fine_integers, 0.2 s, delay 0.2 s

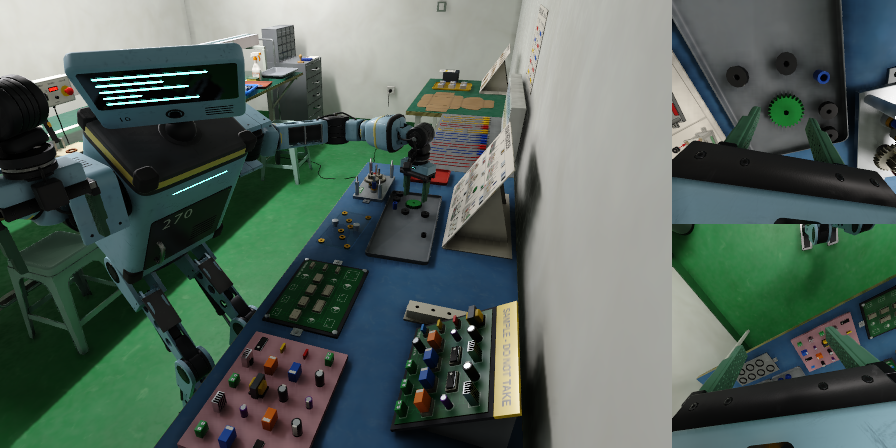R 379 -395 345, 0 0 -100, 0 100 0, 110. L 494 599 47, 0 0 -100, -98 19 0, 64. Base. Camera 1027 -575 682, -51 69 -51, 81 59 -2
37851,-39504,34504,0,31396,-9,11000,49412,59885,4709,19935,-24204,23,6401,0,0,0

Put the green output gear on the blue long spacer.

37839,-39494,34508,-9,31399,-10,11000,49058,59913,2526,19936,-24199,19,6401,2,-1,1
